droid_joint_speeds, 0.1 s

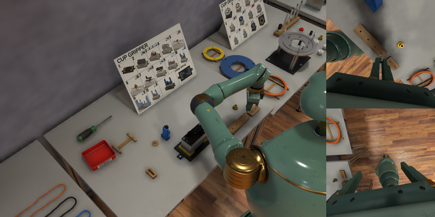R joints 141 84 -111 131 -119 130 -129, 330 -360 233, -1 0 -100, -77 -64 0, 110. L joints 90 8 -84 87 -138 116 106, 468 -21 100, 0 0 -100, 91 -41 0, 8. Torso joints 305. Base. Camera -325 598 1184, 62 -17 -76, -26 -97 0

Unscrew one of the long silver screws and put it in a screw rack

[0.00, 0.00, 0.00, 0.00, 0.00, 0.00, 0.00, 0.00, 0.00, 0.00, 0.00, 0.00, 0.00, 0.00, 0.00, 1.00, 0.000, 0.000, 0.000, 0.00]
